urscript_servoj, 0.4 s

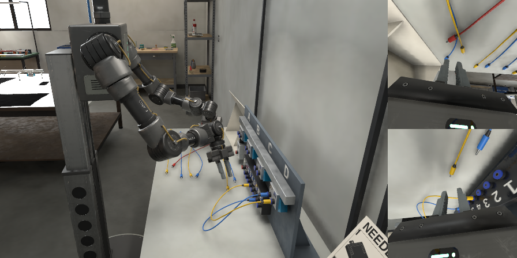R joints 28 12 -53 79 1 -100 115, 530 -196 80, 21 -47 -86, 94 34 4, 24. L joints 30 20 -47 73 4 -90 96, 587 323 85, 24 53 -81, -90 43 1, 17. Torso joints 932. Base. Camera 222 -1265 731, 14 92 -37, 99 -15 0
servoj([0.4869, 0.2030, -0.9172, 1.3790, 0.0119, -1.7458, 2.0002]) # right
rq_move(200) # right
servoj([0.5309, 0.3424, -0.8265, 1.2680, 0.0782, -1.5751, 1.6819]) # left
rq_move(215) # left
set_torso([0.932])
set_base([0.000, 0.000, 0.0000])

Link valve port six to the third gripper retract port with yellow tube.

servoj([0.5317, 0.0612, -0.7955, 1.1174, 0.1105, -1.7342, 2.0695]) # right
servoj([0.5610, 0.2937, -0.8231, 1.0740, 0.1776, -1.5892, 1.7945]) # left
set_base([0.000, 0.000, -0.0002])
